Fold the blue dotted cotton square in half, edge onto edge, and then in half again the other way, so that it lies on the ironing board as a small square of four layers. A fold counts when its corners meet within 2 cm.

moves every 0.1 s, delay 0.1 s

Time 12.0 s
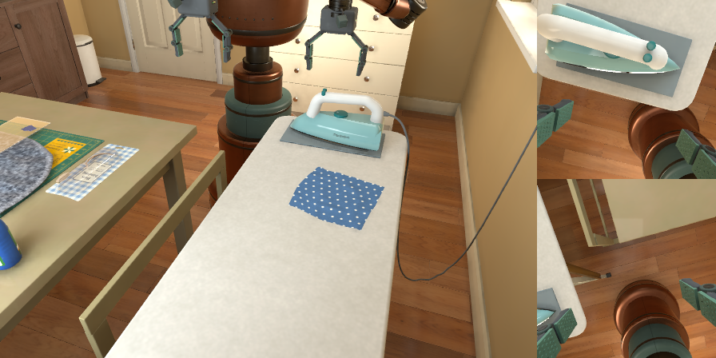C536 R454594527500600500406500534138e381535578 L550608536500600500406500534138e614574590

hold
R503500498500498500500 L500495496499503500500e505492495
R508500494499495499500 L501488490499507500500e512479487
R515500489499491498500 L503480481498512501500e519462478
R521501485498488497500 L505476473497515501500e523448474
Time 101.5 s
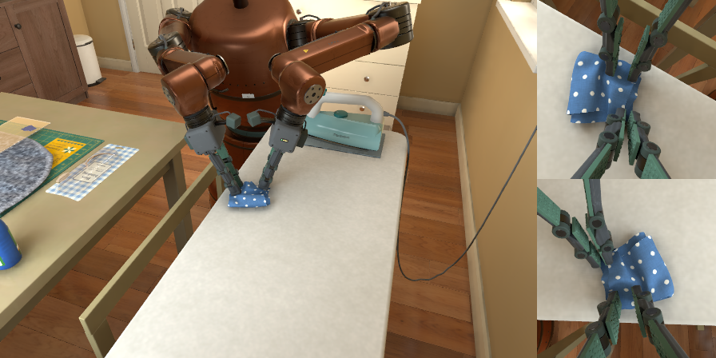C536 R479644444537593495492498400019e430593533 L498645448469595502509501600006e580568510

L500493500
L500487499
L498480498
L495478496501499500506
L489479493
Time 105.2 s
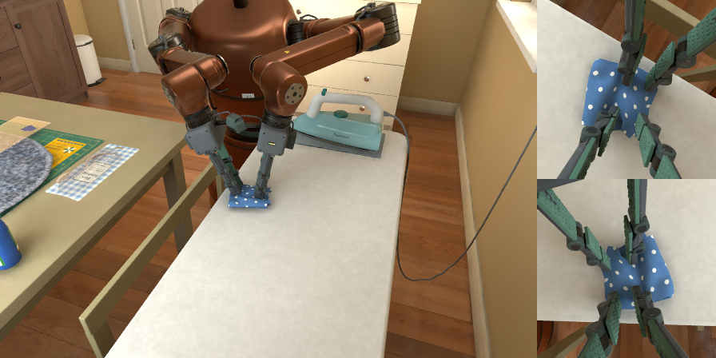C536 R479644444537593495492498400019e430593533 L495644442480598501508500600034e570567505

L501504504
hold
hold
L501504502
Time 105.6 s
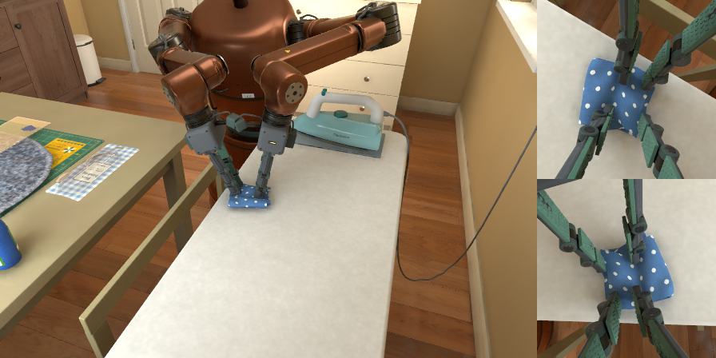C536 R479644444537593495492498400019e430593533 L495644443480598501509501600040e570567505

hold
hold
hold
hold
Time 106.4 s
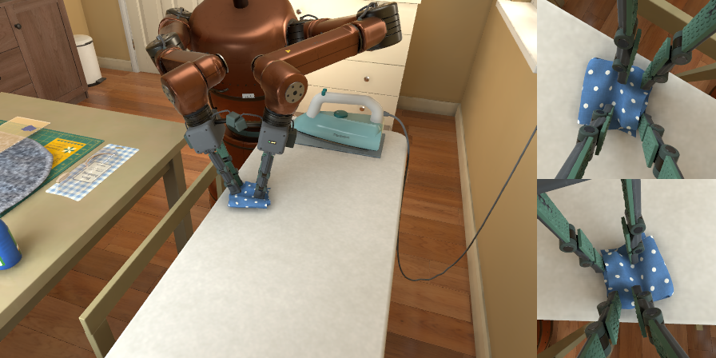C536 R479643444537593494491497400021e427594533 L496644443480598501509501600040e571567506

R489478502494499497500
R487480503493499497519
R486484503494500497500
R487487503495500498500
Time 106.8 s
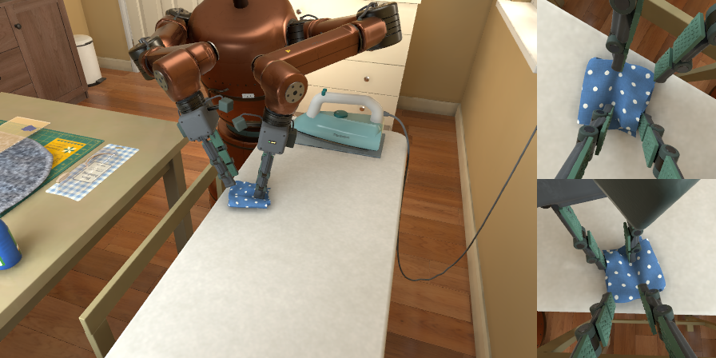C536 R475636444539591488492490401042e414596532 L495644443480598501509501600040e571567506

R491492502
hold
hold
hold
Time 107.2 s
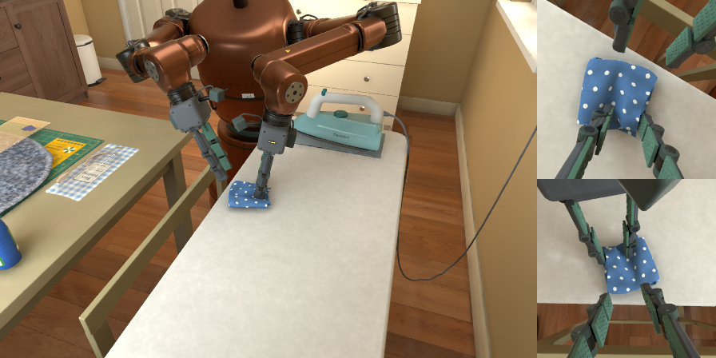C536 R472633445540590484492486401045e406598533 L496644443480598501509501600040e571567506

hold
L501497500
L501493499501499499500
L501488497
L500484495500499498490
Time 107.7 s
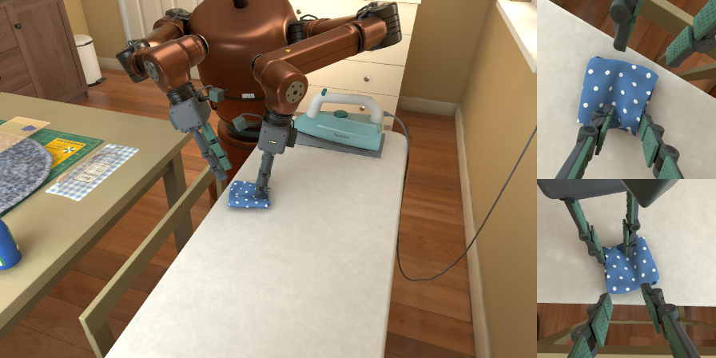C536 R472633445541590484492486401045e407598533 L496643443481598502508500600040e570567506

L500482491500500498500
L500484488500500498475
L500489484501500498500
L500494483501500498482
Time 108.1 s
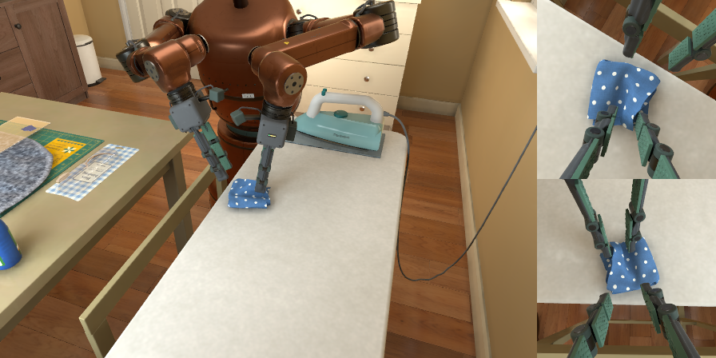C536 R472632445541590484492486401045e407598533 L496638440483598502508500600026e568566505

L499501485500500498500
L499506489
L500506494
hold
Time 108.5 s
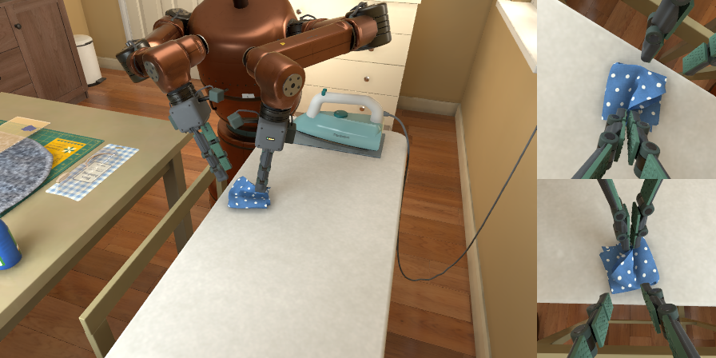C536 R472633445541590484492486401045e407598533 L496638435485599503508499600005e563567502

hold
hold
L500499504
L501498509
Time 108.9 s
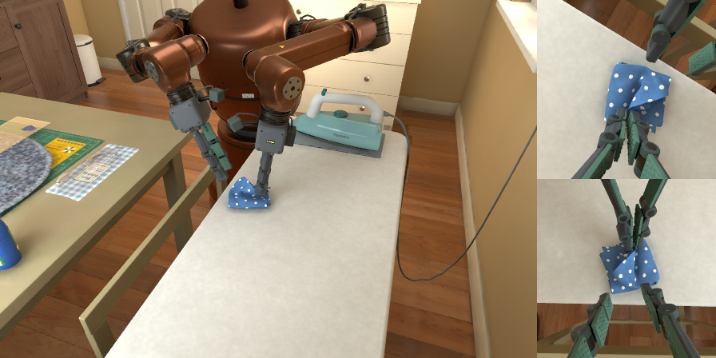C536 R472633445541590484492486401045e407598533 L496639434485599502508499600005e563567502

L502497513500500501500e511494506
L503496516500500501505
L505496517500500502500
L506497517500500502512
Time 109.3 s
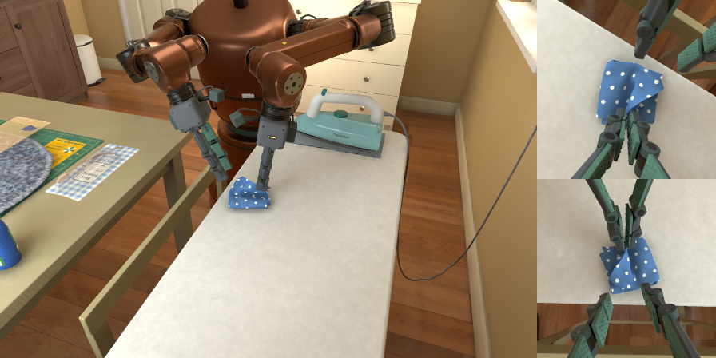C536 R472633445541590484492486401045e407598533 L497638438484599502508499600008e566566504

L509497516500500502500
L512497513500500502510
L515498509500500502500
L517497504500500502500
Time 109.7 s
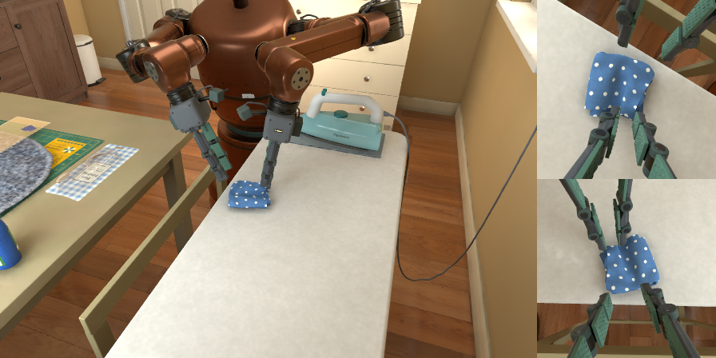C536 R472633445541590484492486401045e407598533 L500637443482598501508500600024e572565507

L516497499
L515497495
L512497492500500501500
L510497491
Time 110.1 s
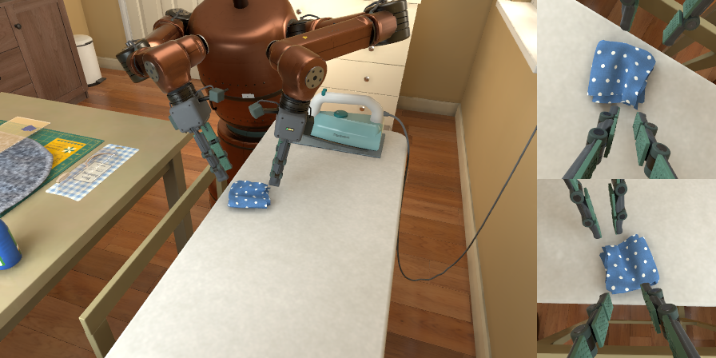C536 R472633445541590484492486401045e407598533 L505636443480598501508500600024e577566509

hold
L503498497
hold
hold
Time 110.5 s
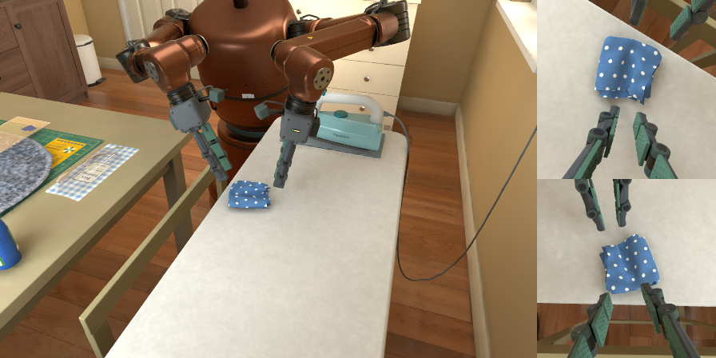C536 R472633445541590484492486401045e407598533 L507636440479598501508500600024e577566509

hold
L497499496500500499496e493496498
L493498492500500499490
L488497488
L485498487500500498489
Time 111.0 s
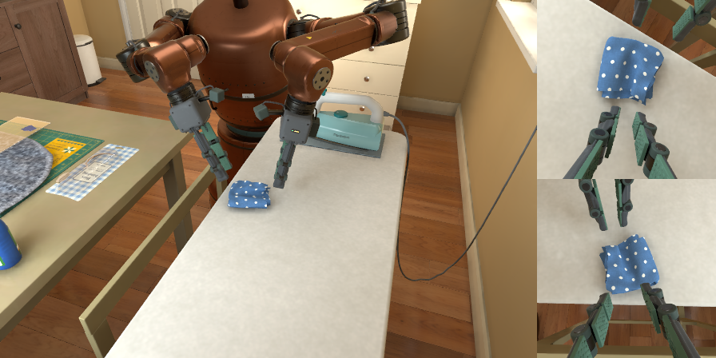C536 R472633445541590484492486401045e407598533 L506635439480598501508500600016e574565508

L482500488
L480503490500501498500
L480507493500500498500
L482512495499500497500
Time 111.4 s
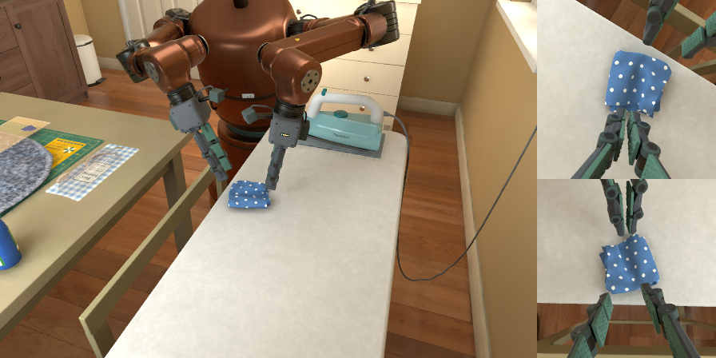C536 R472633445541590484492486401045e407598533 L501636435482598502508500600006e568566505

L486515497
L491517499
L496516500
L498514500500500500500
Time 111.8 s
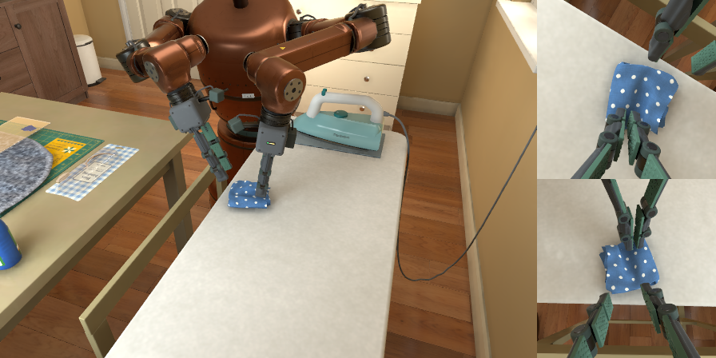C536 R472633445541590484492486401045e407598533 L496640434484599501508500600006e563568502

L499509500
hold
hold
hold
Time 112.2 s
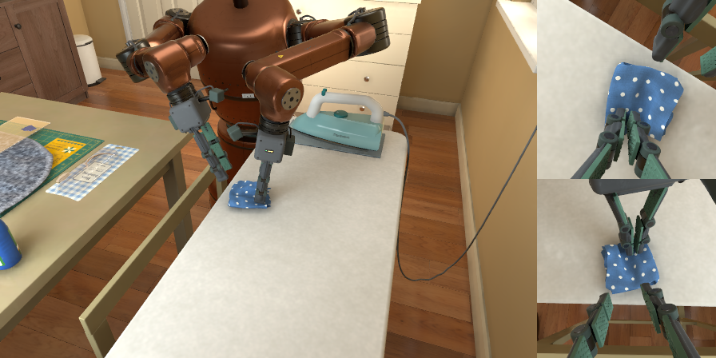C536 R472633445541590484492486401045e407598533 L495644433484599501508500600006e562569501

L500499501500500500497
L500501501
L500502501
L500504500500500500507
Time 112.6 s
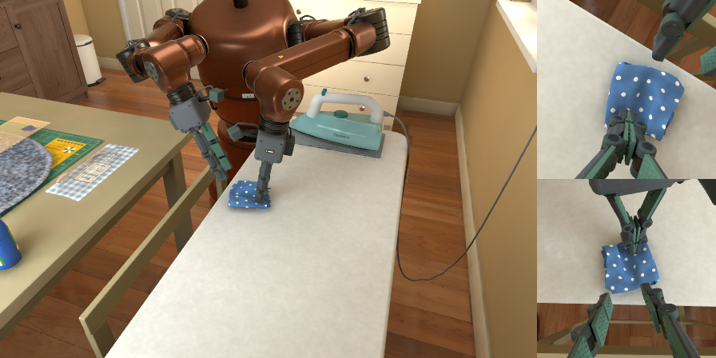C536 R472633445541590484492486401045e407598533 L495644434484599502508500600000e562569501

L500504500
hold
hold
hold
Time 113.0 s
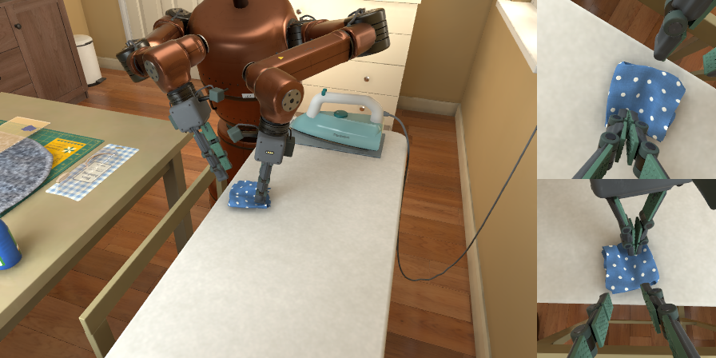C536 R472633445541590484492486401045e407598533 L495645433484599501508500600003e562570501

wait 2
L500503502500500500507
L500503503
L501503505500500500514
L501503506
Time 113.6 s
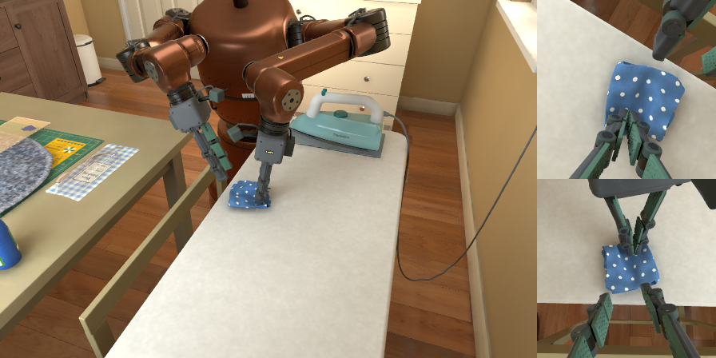C536 R472633445541590484492486401045e407598533 L495645434484599501508500600011e563570501

L501503507500500500508
L501504507
L500504506501500500510
L500504506
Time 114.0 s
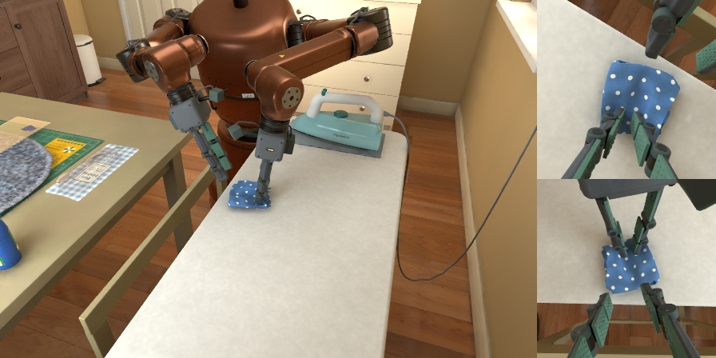C536 R472633445541590484492486401045e407598533 L496645436484599500508501600025e564569502

L501504507501500500510
L501503507
L501503507501500500509
L501503507
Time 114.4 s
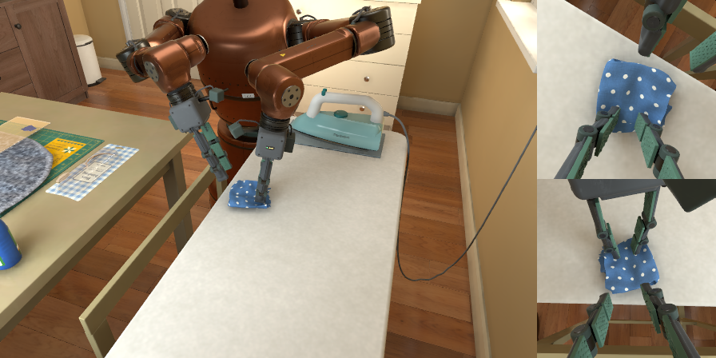C536 R472633445541590484492486401045e407598533 L496645438484599501508501600043e566569503

L500503506
L500503505501500500497
L500504503
hold
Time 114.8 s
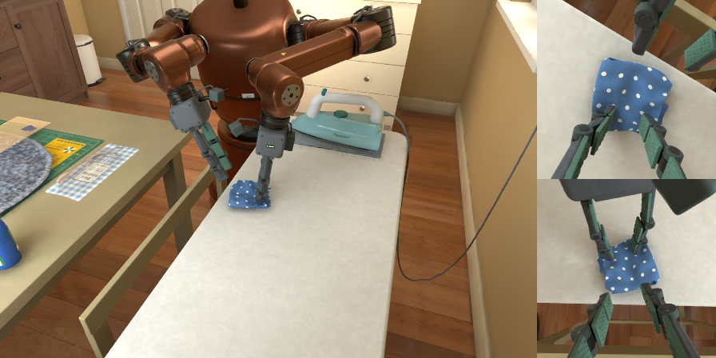C536 R472633445541590484492486401045e407598533 L496645439484599501508501600044e567569503

hold
hold
R500500500
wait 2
L500498501500500500500
L500495502501500500500
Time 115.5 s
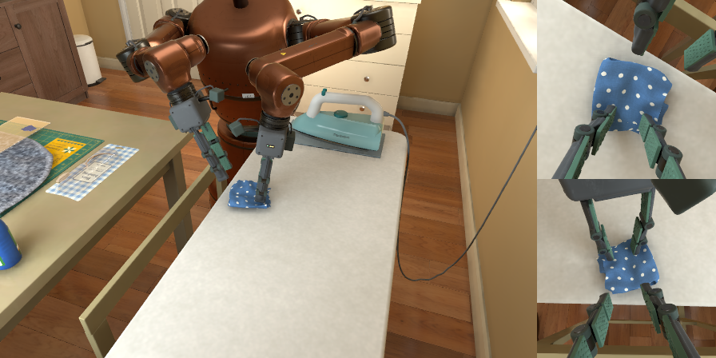C536 R472633445541590484492486401045e407598533 L496645439484599501508501600044e567569503

L501489502
L501484502
L502480503
L503480505500501500503
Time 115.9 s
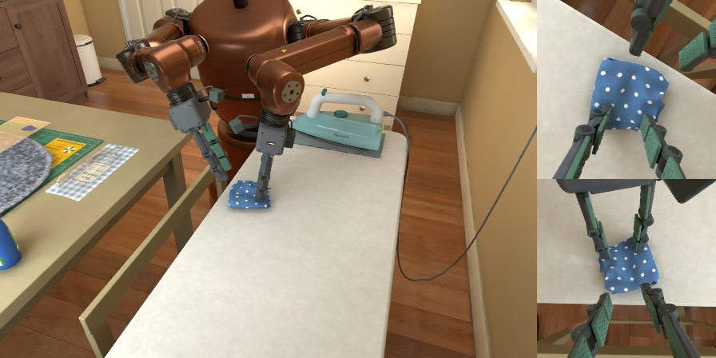C536 R472633445541590484492486401045e407598533 L496641439484599501508500600045e567567504

L505481507500501501500
L507483510501501502504
L509487513501500503500
L510492515501500503500
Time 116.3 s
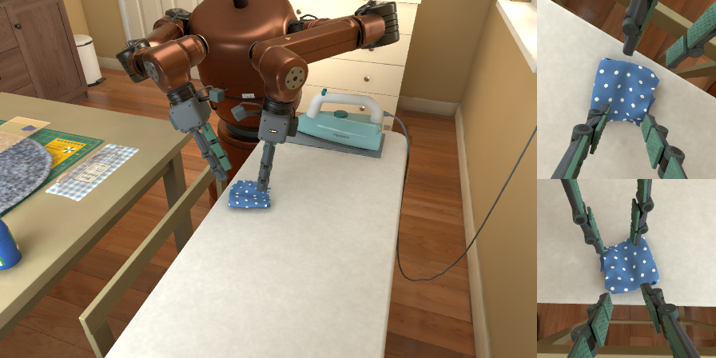C536 R472633445541590484492486401045e407598533 L498636441483599502509500600049e570566506

L509496515501500503500
L508499514e514497509
L505500510
hold
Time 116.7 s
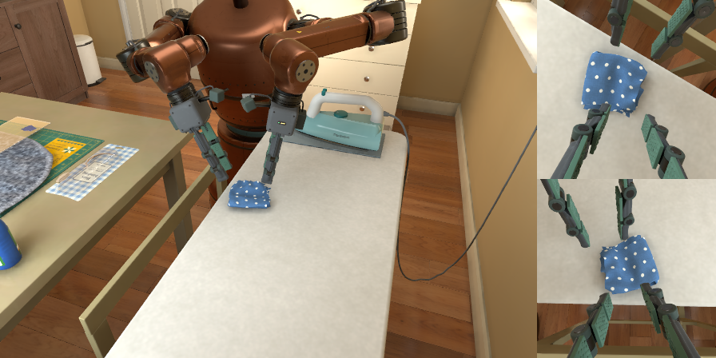C536 R472633445541590484492486401045e407598533 L501634446480598502509499600049e576566509

hold
hold
R504499501501500501492 L498499502501500500491
R509499502502500503480 L496500504501500500478
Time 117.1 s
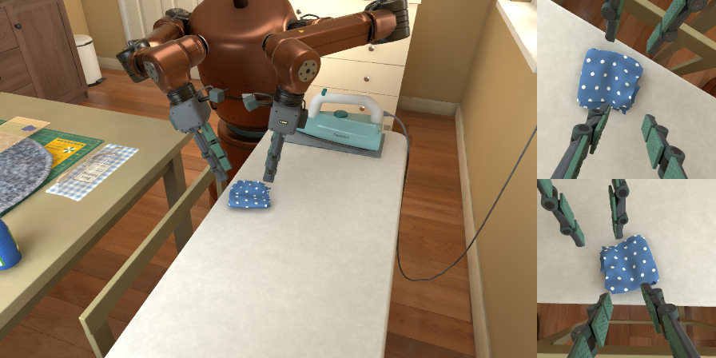C536 R472633445541590484492486401045e407598533 L501634447480598503509499600049e577565510

R514499503503500504500 L493501505502500500500
R515501503503500505470 L492502506502500500466
R515503503503501506500 L490504506503500500500
R514505503504501507483 L490506507503500500479
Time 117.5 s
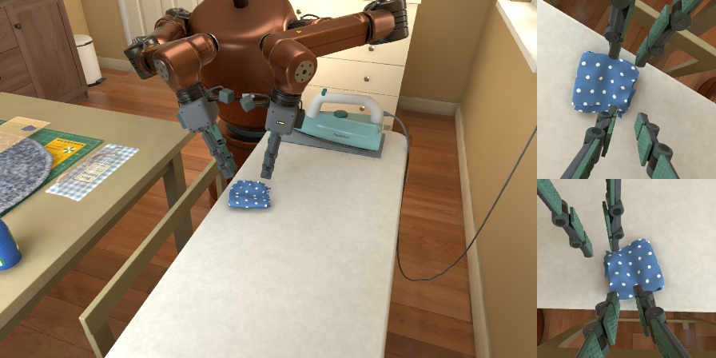C536 R476633446537592487492489401019e413595532 L499634448480598505509497600024e576565509

R513508503503501507500 L490509506503500500500
R511512503503500506500 L492511505503499500500
R507515502 L493513503
R503516502 L494513503
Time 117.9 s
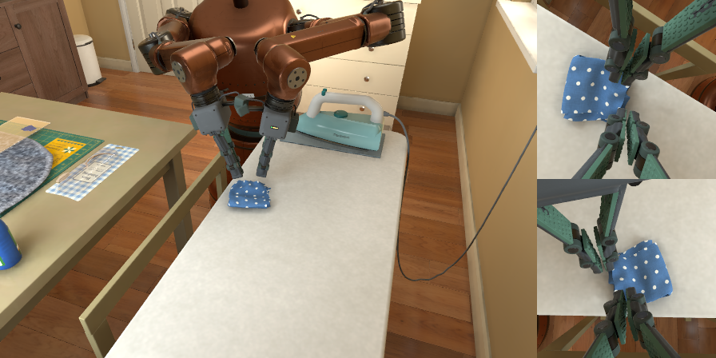C536 R480636446530595491492493401003e424592532 L496638450480598508508493599005e574566507

R500516501 L496513502
R499515501 L497513502
R498513501 L498512501
R498511501 L499510501
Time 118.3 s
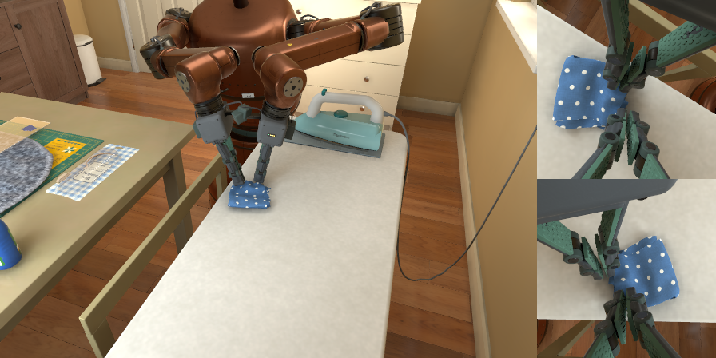C536 R481641447529595491493493401003e424595532 L495642451480598509508493599004e573568506

hold
R499503500
R500500500 L500500500
hold
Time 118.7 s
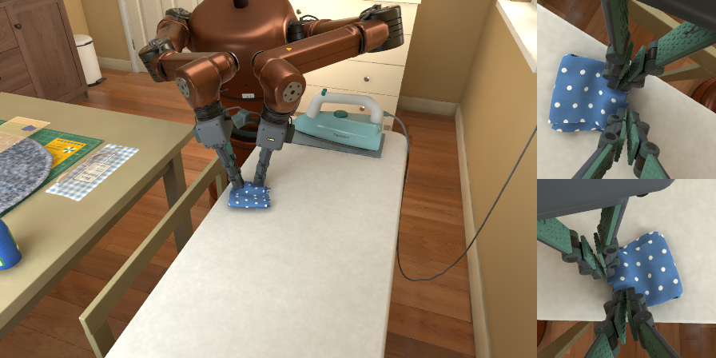C536 R480644447529595491493493401004e423597532 L495644451480598509508493599004e573569506

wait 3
R500499501
hold
R500499501
hold
hold
R500500501 L500500501
R500501501 L500502501
L500503501
